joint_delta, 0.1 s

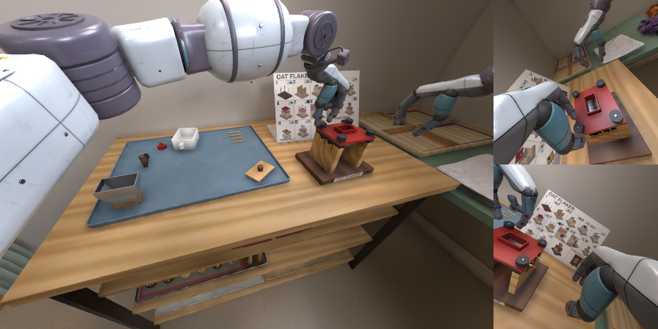R joints 138 89 -87 100 90 -61 7, 704 -590 166, 11 5 -99, 99 11 11, 45, tips 22 25 153, 29 90 155, 6 91 154. L joints 140 3 -90 75 98 -58 8, 758 -323 178, 0 0 -100, -41 91 0, 20, tips 22 -30 153, 23 -86 155, 8 -54 93. Torso joints 280. Camera 263 -9 401, 78 -8 -62, -11 -99 0

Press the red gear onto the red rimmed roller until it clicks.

R503500502500501496500499t500499500 L516498501492516493494499t500500500i500501500m500500499 T497
